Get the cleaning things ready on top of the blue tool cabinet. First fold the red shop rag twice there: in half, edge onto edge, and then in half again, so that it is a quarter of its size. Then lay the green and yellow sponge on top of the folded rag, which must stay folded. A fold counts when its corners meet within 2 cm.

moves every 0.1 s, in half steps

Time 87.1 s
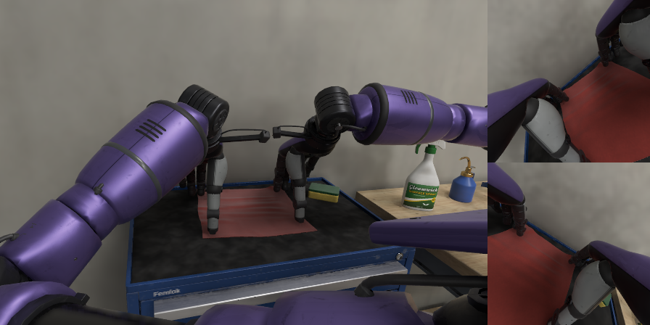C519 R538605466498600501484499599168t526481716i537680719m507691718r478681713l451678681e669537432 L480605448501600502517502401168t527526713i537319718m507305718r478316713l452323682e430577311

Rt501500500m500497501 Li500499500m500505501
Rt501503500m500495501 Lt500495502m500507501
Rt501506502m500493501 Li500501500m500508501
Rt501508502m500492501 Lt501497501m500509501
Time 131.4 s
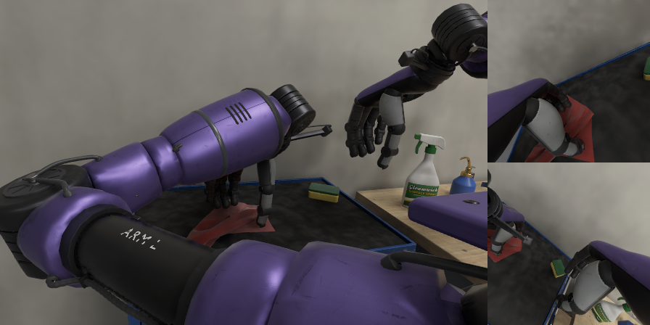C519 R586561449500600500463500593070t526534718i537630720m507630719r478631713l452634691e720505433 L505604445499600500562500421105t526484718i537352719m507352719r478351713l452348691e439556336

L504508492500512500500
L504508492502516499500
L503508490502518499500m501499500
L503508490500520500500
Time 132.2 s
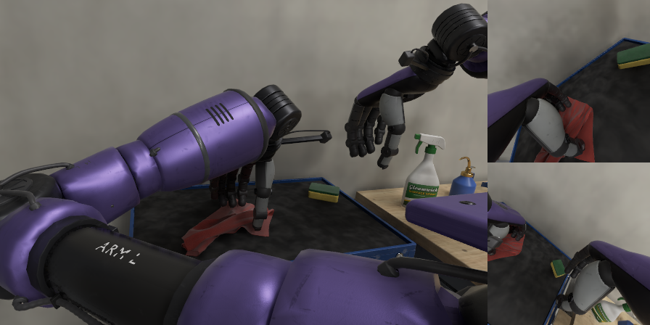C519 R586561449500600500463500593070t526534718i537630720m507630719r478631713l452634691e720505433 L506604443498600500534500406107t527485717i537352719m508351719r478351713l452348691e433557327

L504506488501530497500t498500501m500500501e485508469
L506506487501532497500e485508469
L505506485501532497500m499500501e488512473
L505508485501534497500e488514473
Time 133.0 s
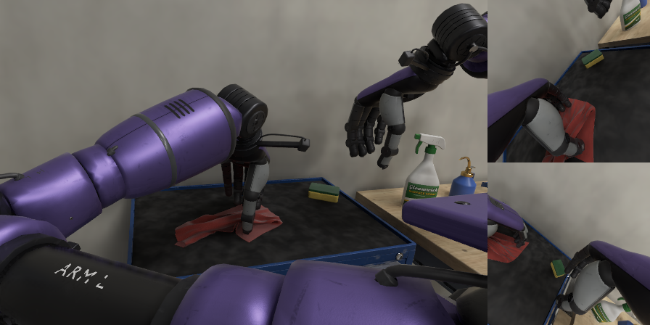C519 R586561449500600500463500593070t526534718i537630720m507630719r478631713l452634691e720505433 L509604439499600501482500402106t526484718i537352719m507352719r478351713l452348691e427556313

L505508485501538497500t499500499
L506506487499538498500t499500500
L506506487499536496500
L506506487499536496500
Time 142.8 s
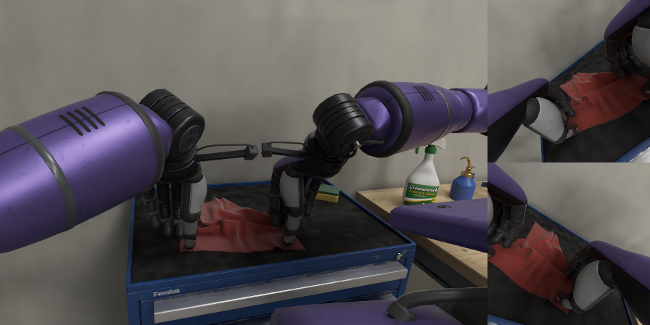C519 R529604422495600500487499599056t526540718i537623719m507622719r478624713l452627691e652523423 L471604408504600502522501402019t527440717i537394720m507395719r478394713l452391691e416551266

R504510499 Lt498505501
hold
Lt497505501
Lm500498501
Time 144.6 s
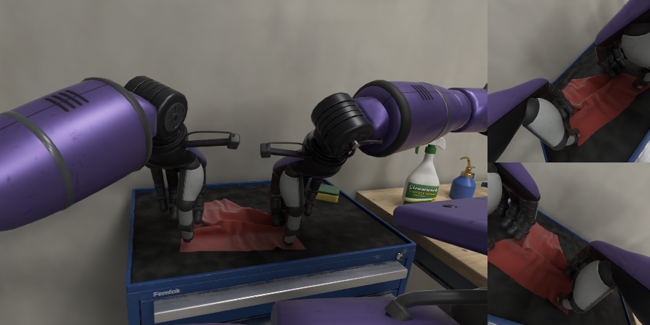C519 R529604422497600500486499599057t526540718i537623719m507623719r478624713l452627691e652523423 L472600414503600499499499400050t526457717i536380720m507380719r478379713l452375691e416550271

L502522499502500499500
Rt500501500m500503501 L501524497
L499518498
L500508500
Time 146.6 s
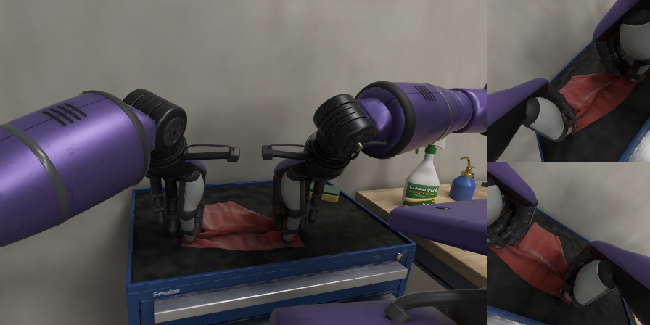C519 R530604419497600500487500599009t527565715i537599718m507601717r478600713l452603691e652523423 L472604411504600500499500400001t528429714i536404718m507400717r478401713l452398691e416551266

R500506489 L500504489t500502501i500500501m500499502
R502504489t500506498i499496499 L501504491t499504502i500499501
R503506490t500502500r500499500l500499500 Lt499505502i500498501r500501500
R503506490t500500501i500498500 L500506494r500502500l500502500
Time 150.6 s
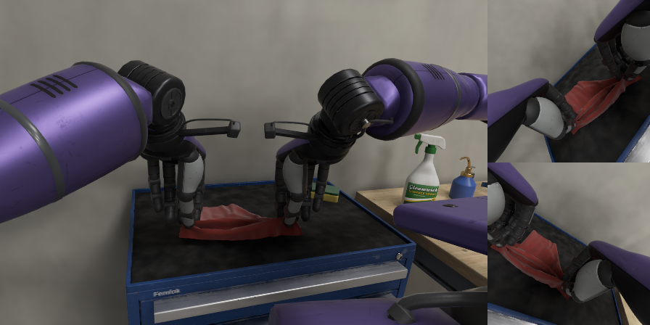C519 R530593417497600500487499599000t526572715i537595719m507591717r478590713l452594691e651517421 L472593410504600500499500400000t526427716i537405720m507408717r478411713l452407691e416549267

hold
hold
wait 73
R501494497 L501494497
R504474499e510472498 L505472496500498500500
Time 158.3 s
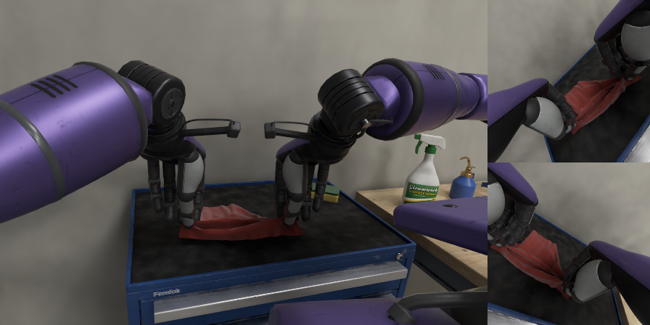C519 R530593417497600500487499599000t526572715i537595719m507591717r478590713l452594691e651517421 L472593410504600500499500400000t526427716i537405720m507408717r478411713l452407691e416549267

R508446499500498500500e518448496 L509446495
R515416499500496500500 L516418492501496502500
R521404499500494500500 L522406490501494502500
R522400503500492500500 L526398489498492501500e503482567
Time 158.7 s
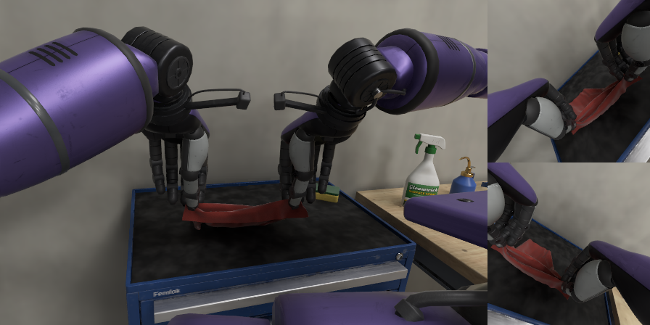C519 R532578417496600501484499599000t526572715i537595719m507591717r478590713l452594691e656504420 L474578409504600501503501400000t526427716i537405720m507408717r478411713l452407691e416545271

R525398506499492498500 L529396487498492501500e506476574
R529398504499490498500e545436494 L533396486498492501500e509472578
R531396504500490500500e553430493 L536396487498492501500e513468583
R533396503500490500500e548452497 L537398484498492501500
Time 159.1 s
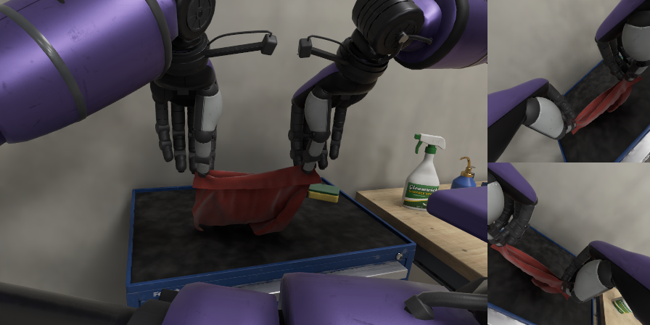C519 R538557419497600500477499597000t526572715i537595719m507591717r478590713l452594691e665489418 L481557406504600502510501401000t526427716i537405720m507408717r478411713l452407691e417538281

R532402505500490500500e541472502 L537400484496492501500
R525408506498492501500 L534406488496492501500
R522416501498494501500 L529414487496494501500
R515430495500496500500 L519430489
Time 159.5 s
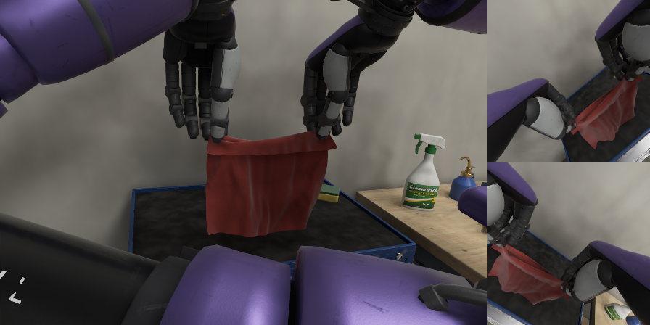C519 R544538420496600499470500595000t526572715i537595719m507591717r478590713l452594691e673481417 L487538404504600501517501401000t526427716i537405720m507408717r478411713l452407691e420530293

R506446494 L508444493498500501500
R500466494 L501464496
R499482496 L501478496
hold
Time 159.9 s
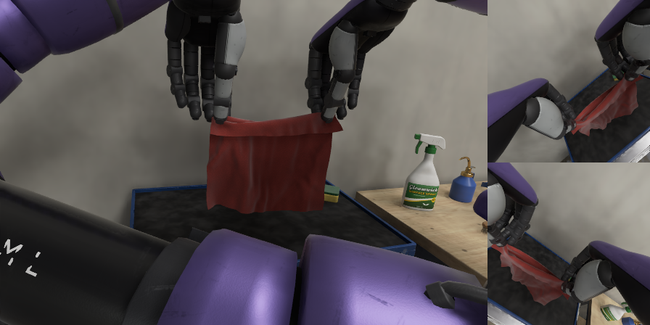C519 R544529419497600500470499595000t526572715i537595719m507591717r478590713l452594691e674477415 L488529403503600501517500401000t526427716i537405720m507408717r478411713l452407691e421526297

R501500497 L504500499
R500514500 L501514502
R498526507 L498526507
R494538519 L494538517
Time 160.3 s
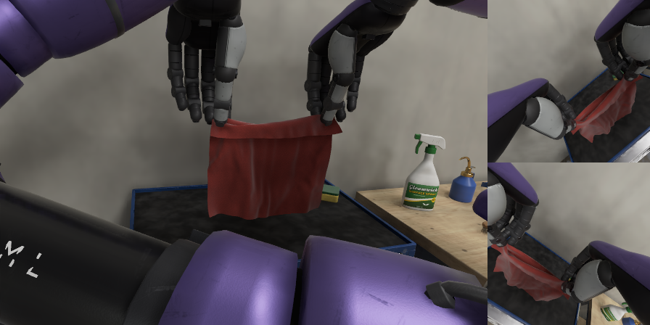C519 R544532420497600500470499595000t526572715i537595719m507591717r478590713l452594691e674478415 L488532404503600501517500401000t526427716i537405720m507408717r478411713l452407691e421527297

R490546531 L491546529
R486552543 L486550543e502526516
R484554555 L484552555
R481556564 L481554564
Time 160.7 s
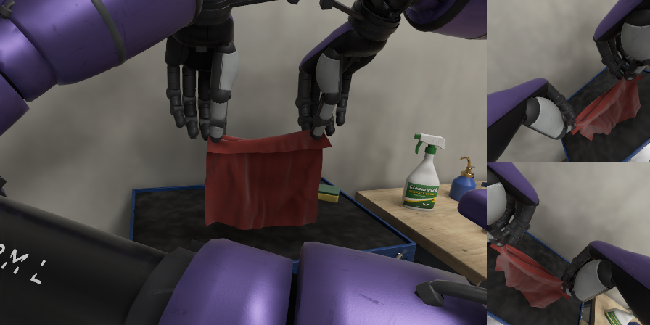C519 R541543429497600499470500595000t526572715i537595719m507591717r478590713l452594691e673485419 L485543413503600499516499401000t526427716i537405720m507408717r478411713l452407691e421531298

R479556571 L479558571
R477558577 L477560577
R476558581 L476558581
R477558583 L474558582e513534542
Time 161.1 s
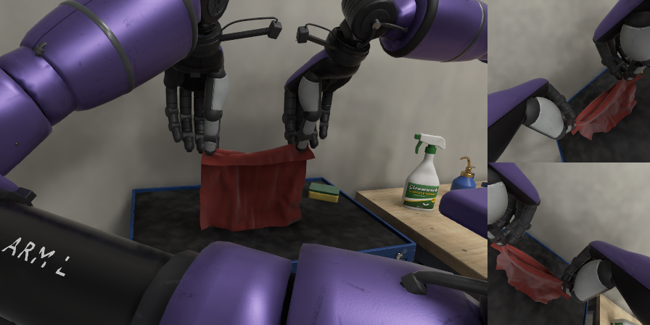C519 R536556446499600498469501595000t526572715i537595719m507591717r478590713l452594691e671494422 L480556429504600498516497401000t526427716i537405720m507408717r478411713l452407691e423537305

R477558583 L476558581e516528545
R477554577 L477556577
R480552569 L479552571
R485544559 L483546557
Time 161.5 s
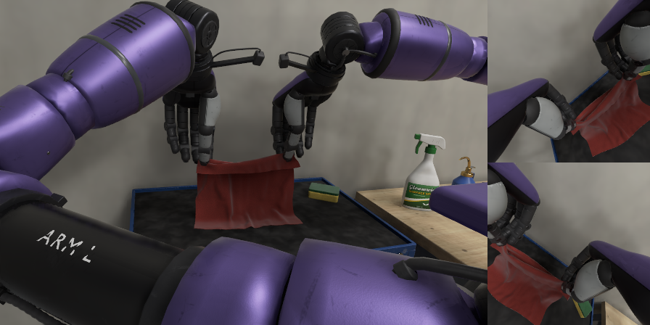C519 R532568463499600497469502595000t526572715i537595719m507591717r478590713l452594691e667503425 L475568446504600497516497401000t526427716i537405720m507408717r478411713l452407691e426542313

R487534547e481558511 L487536545
R492520531e483556511 L491522529
R495512515 L495510517
R498502505 L500500506
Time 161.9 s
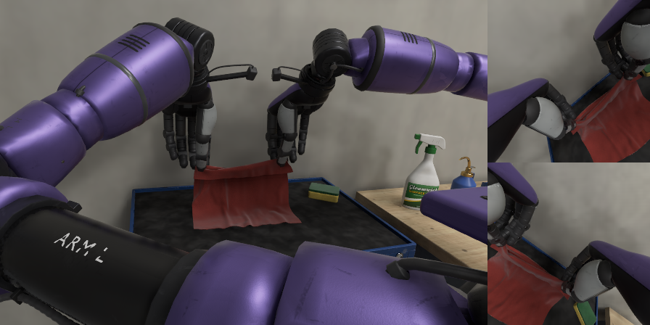C519 R529574471498600498470501595000t526572715i537595719m507591717r478590713l452594691e665510426 L473575454504600499516498401000t526427716i537405720m507408717r478411713l452407691e427545317

hold
L501496497
hold
L501498497502500499500
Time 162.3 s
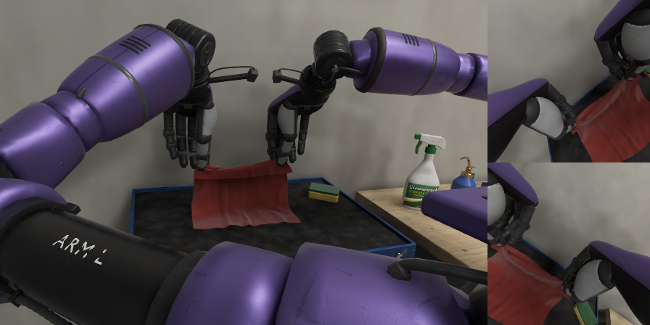C519 R529574471497600500470499595000t526572715i537595719m507591717r478590713l452594691e665510426 L473574455503600500517500401000t526427716i537405720m507408717r478411713l452407691e427545316

hold
hold
hold
hold
hold
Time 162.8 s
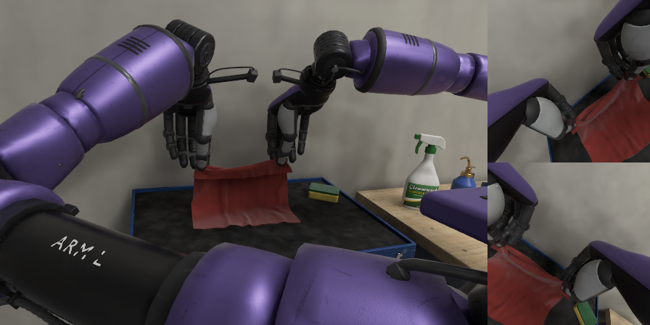C519 R529574472497600500470499595000t526572715i537595719m507591717r478590713l452594691e665510426 L473574455504600501517500401000t526427716i537405720m507408717r478411713l452407691e427545316

hold
hold
hold
hold
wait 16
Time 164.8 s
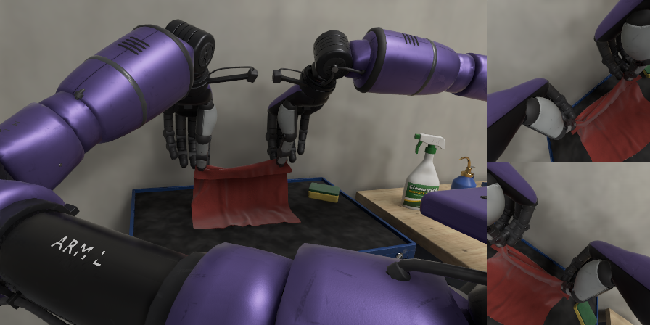C519 R529574472497600500470499595000t526572715i537595719m507591717r478590713l452594691e665510426 L473574455503600501517500401000t526427716i537405720m507408717r478411713l452407691e427545316

hold
hold
hold
hold
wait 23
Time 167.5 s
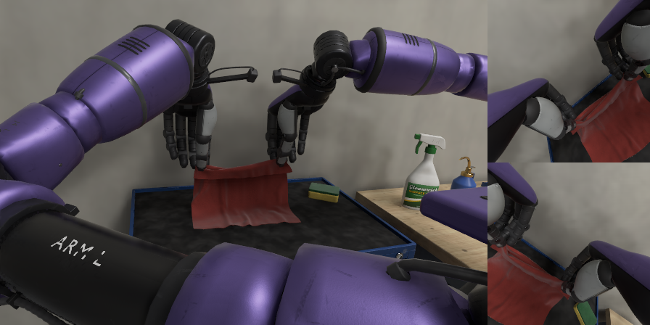C519 R529574472497600500470499595000t526572715i537595719m507591717r478590713l452594691e665510426 L473574455503600501517500401000t526427716i537405720m507408717r478411713l452407691e427545316

hold
hold
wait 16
R498508501 L496508506
R496520506 L492520514
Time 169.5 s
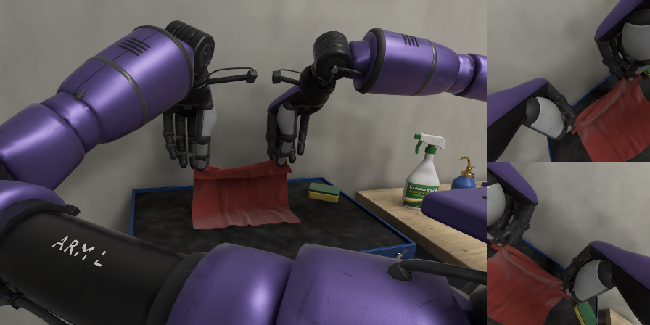C519 R529575472497600500470499595000t526572715i537595719m507591717r478590713l452594691e665510426 L472575456503600501517500401000t526427716i537405720m507408717r478411713l452407691e427546316

R493534509 L488536519e511514524
R489542510 L487544522
R489548504 L487546517
R490548497 L491546510
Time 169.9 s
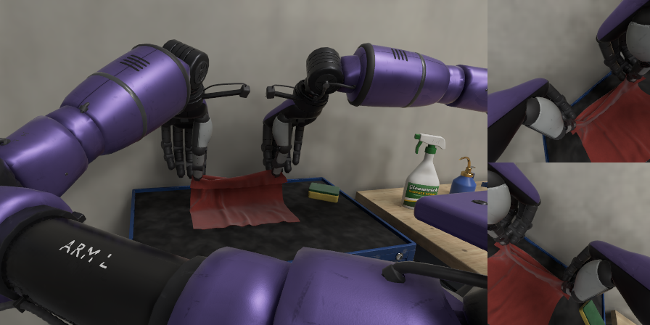C519 R526585474497600499470500595000t526572715i537595719m507591717r478590713l452594691e663515427 L469585460504600500516499401000t526427716i537405720m507408717r478411713l452407691e428548317

R498546484 L494544494
R505540468 L499540479
R513534453 L508534463
R515530441 L514528450
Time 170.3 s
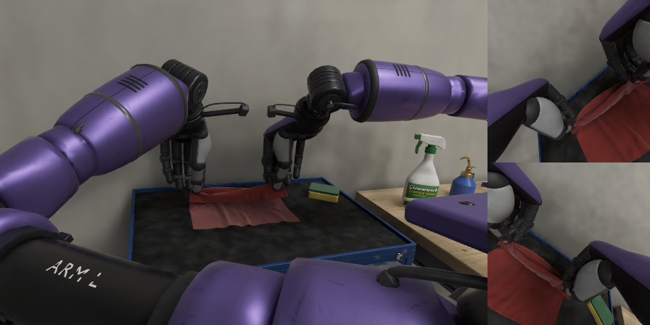C519 R527593469496600500470499595000t526572715i537595719m507591717r478590713l452594691e665519428 L469594457503600501517500401000t526427716i537405720m507408717r478411713l452407691e426553312

R517524441 L516524445
R516520445 L515520448e496510484
R513514455 L513514459e501506496
R511508466 L509506471e501502504
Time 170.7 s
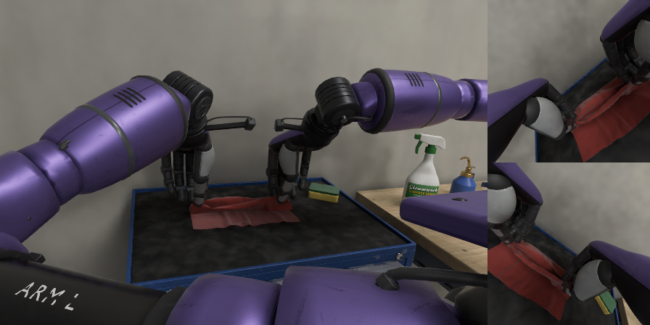C519 R530598458495600502470497595000t526572715i537595719m507591717r478590713l452594691e668519430 L472598447503600503517502401000t526427716i537405720m507408717r478411713l452407691e422554303

R506504483 L503504484e508506521
Le510510528
R500496500 L502498499
L503498497497500499500
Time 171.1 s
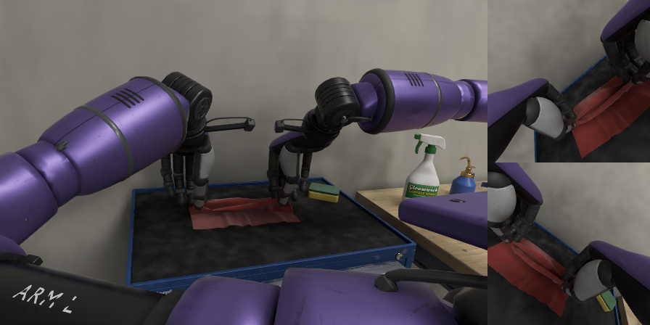C519 R531599456496600500470499595000t526572715i537595719m507591717r478590713l452594691e667519429 L473599445503600501517501401000t526427716i537405720m507408717r478411713l452407691e422554302

hold
hold
hold
hold
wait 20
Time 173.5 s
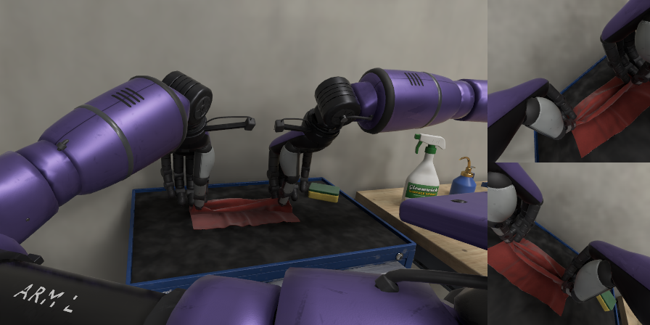C519 R531599456497600500470499595000t526572715i537595719m507591717r478590713l452594691e667519429 L473599445504600501517500401000t525427716i537405720m507408717r478411713l452407691e422554302

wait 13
R501484497 L498484501500498500500
R501472497500502500500 L494470502500494500500
R504462494 L494462500500492500500
R505466490500502500500 L497466497500494500500
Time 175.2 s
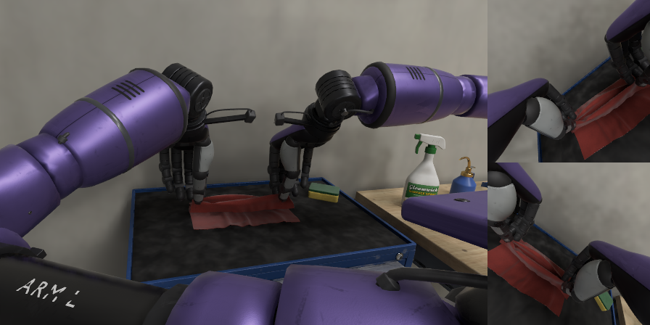C519 R531594455496600500471499596000t526572715i537595719m507591717r478590713l452594691e667517429 L472594445504600501520500402000t525427716i537405720m507408717r478411713l452407691e422553303

R504476488 L499476496501494502500
R502486489 L501486496
L501494497498498501500
hold
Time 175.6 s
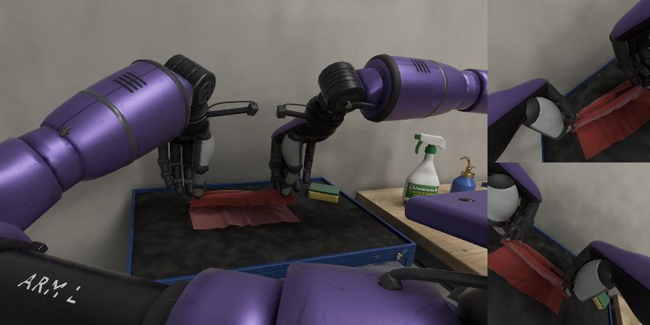C519 R531591454496600500471499596000t526572715i537595719m507591717r478590713l452594691e668515428 L472591445503600501523501403000t525427716i537405720m507408717r478411713l452407691e423552304

hold
hold
L501496497
hold
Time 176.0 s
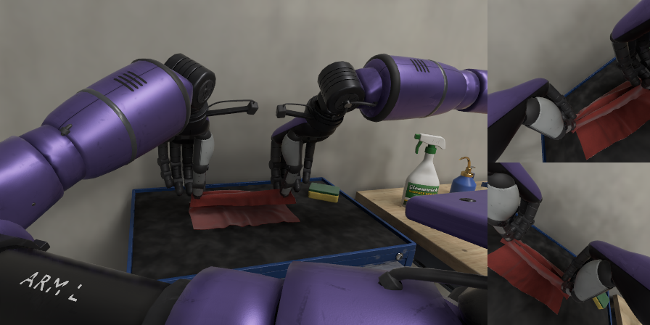C519 R531591454496600500471499596000t526572715i537595719m507591717r478590713l452594691e667515428 L472591445504600500524500403000t525427716i537405720m507408717r478411713l452407691e423552305

hold
R503510490 L504510492
R503522484 L504522488
R503532484 L504530488e501512502
R501532491 L502532493
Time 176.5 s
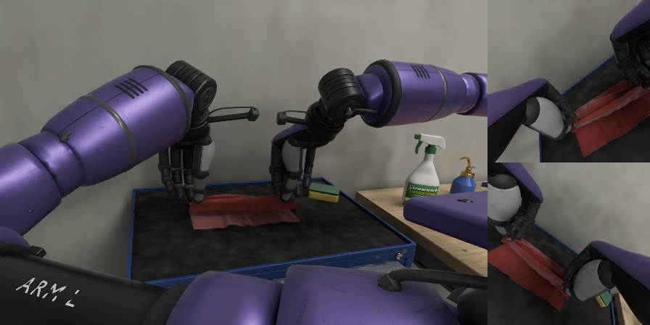C519 R532594452496600500471499596000t526572715i537595719m507591717r478590713l452594691e667517429 L472594444503600501524500403000t525427716i537405720m507408717r478411713l452407691e422553303

R500526500 L499526503
R499520509 L496520508
R497518514 L496516512
R497516514 L495516517
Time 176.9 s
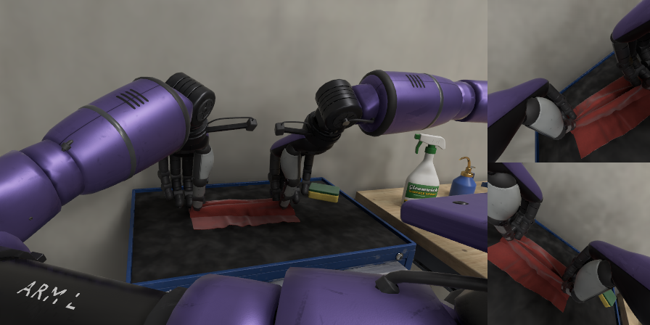C519 R531600453497600500471499596000t526572715i537595719m507591717r478590713l452594691e667520429 L472600445503600500524499403000t525427716i537405720m507408717r478411713l452407691e422554303

R497512514 L495514517
R497510514 L496510512
L500504506
R500500500
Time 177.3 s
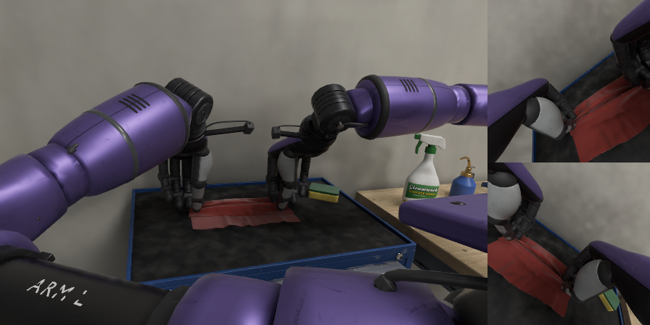C519 R530603457497600499471500596000t526572715i537595719m507591717r478590713l452594691e666521429 L471603449504600500523499403000t525427716i537405720m507408717r478411713l452407691e423555305

L501498497
hold
hold
hold
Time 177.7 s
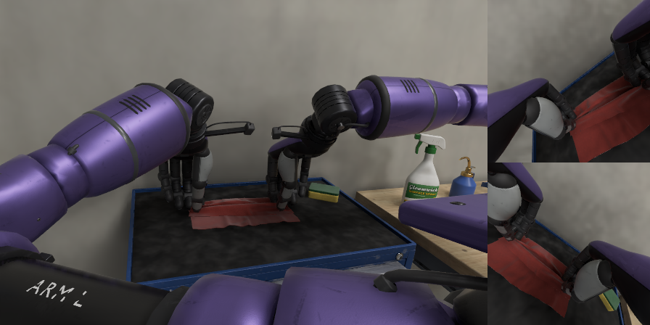C519 R530603457496600500471499596000t526572715i537595719m507591717r478590713l452594691e666521429 L471603449504600500524500403000t525427716i537405720m507408717r478411713l452407691e423556305

hold
L499500498
L500500500
hold
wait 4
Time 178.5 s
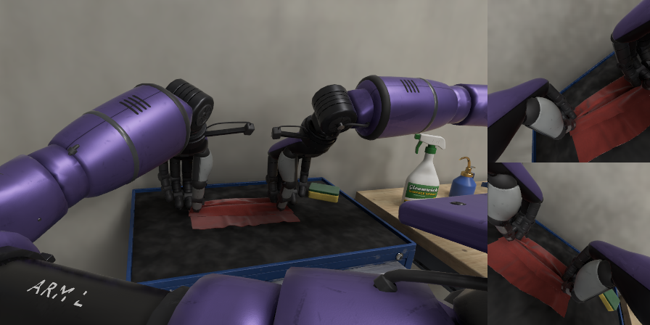C519 R530603457496600500471499596000t526572715i537595719m507591717r478590713l452594691e666521429 L471603449504600500524500403000t525427716i537405720m507408717r478411713l452407691e423556305

R499498504
R498500511 L499500498
R497506510 L500506500
R500510500 L500510500
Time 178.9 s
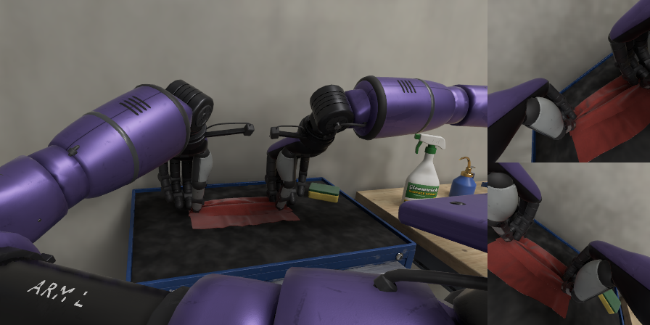C519 R530604459497600499471500596000t526572715i537595719m507591717r478590713l452594691e666522429 L470604449504600501524500403000t525427716i537405720m507408717r478411713l452407691e423556305

L501508497
hold
L501508497500500500500
hold
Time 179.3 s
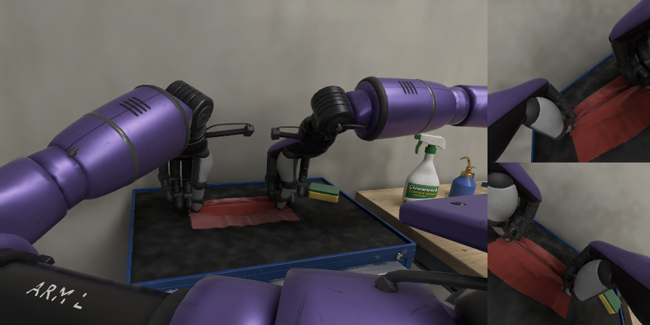C519 R530604458496600500471499596000t526572715i537595719m507591717r478590713l452594691e666522429 L471604449504600501524501403000t525427716i537405720m507408717r478411713l452407691e423556305

hold
Rt502516495i499488496r500501500 L501508496t503483494i499513495r500499500l499499500
R502504493t501507498i499495498m500503501r500505500l500504500 L502508493t502493497i499506497m500498500r500494500l499495500
R503504490t500495501i500503499m500508502r500510500l500510500 L503508490t501506501i500497499m500493501r500489500l500492500
R503506490t500490502i500506500m500510502r500511500l500510500 L505508490t501511502i500494500m500491502r500488500l501491499
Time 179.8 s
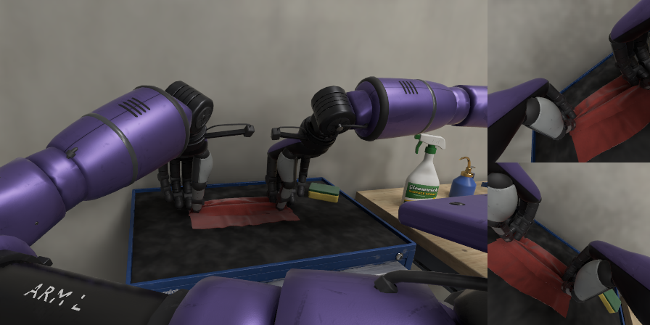C519 R530604458496600500471499596000t526572716i537596719m507594718r478595712l452598691e666522429 L471604449504600502524501403000t525427715i537404719m507405718r478405713l452403691e423556304

R503504490t500488502i500506500m500509502l500508500 L503506490t501513503i500494500m500492502l500491500
R503504490t500489502i500506501m500508502 L504506492t500511502i500494501m500493502r500497500
Rt500491502i500504501m500506502 Lt500509502i500495501m500494502
Rt500492502i500503501 Lt500508502m500495502
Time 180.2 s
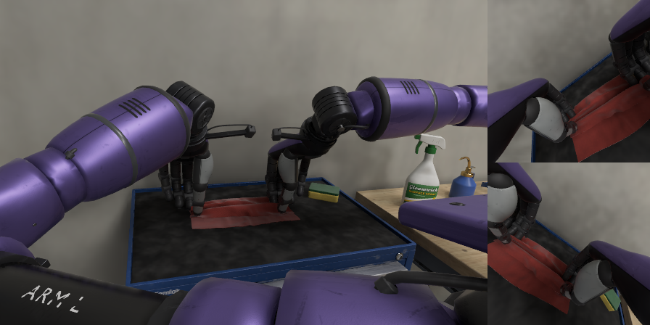C519 R530604457496600500471499596012t526564717i537602719m507602718r478602713l452606691e666522429 L471604447503600502524501403011t526436717i537399719m507399718r478397713l452394691e423556304

Rm500504502 Lt500508502m500495502
Rt500500501i500499500m500502501r500496500l500495500
Rt500505499i500497499m500499500 L501508496
Rt501508498i500496499r500496500
